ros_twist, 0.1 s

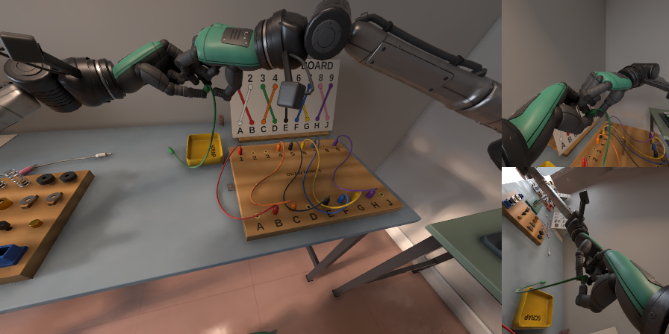R 566 -2 1046, 56 33 -76, 12 88 46, 13, tips 17 27 107, 17 67 108, 6 44 74, -10 40 66, -22 39 59. L 563 3 1051, -10 -88 -47, -62 42 -66, 1, tips 15 -35 124, 16 -58 125, 7 -45 63, -10 -43 55, -22 -42 51. Base. Camera 214 -18 1165, 71 -18 -69, -19 -98 6

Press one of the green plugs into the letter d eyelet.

right_twist: {linear: {x: 0.000, y: 0.000, z: 0.000}, angular: {x: 0.00, y: 0.00, z: 0.00}}
right_gripper: {position: 0.011}
right_thumb: {thumb_x: -0.002, thumb_y: 0.023, thumb_z: -0.003}
right_index: {index_x: 0.001, index_y: -0.026, index_z: 0.001}
right_middle: {middle_x: 0.000, middle_y: 0.000, middle_z: 0.000}
right_ring: {ring_x: 0.000, ring_y: 0.000, ring_z: 0.000}
right_little: {little_x: 0.000, little_y: 0.000, little_z: 0.000}
left_twist: {linear: {x: 0.000, y: 0.000, z: 0.000}, angular: {x: 0.00, y: 0.00, z: 0.00}}
left_gripper: {position: 0.000}
left_thumb: {thumb_x: 0.000, thumb_y: 0.000, thumb_z: 0.000}
left_index: {index_x: 0.000, index_y: 0.000, index_z: 0.000}
left_middle: {middle_x: 0.000, middle_y: 0.000, middle_z: 0.000}
left_ring: {ring_x: 0.000, ring_y: 0.000, ring_z: 0.000}
left_little: {little_x: 0.000, little_y: 0.000, little_z: 0.000}
cmd_vel: {linear: {x: 0.000, y: 0.000}, angular: {z: 0.00}}
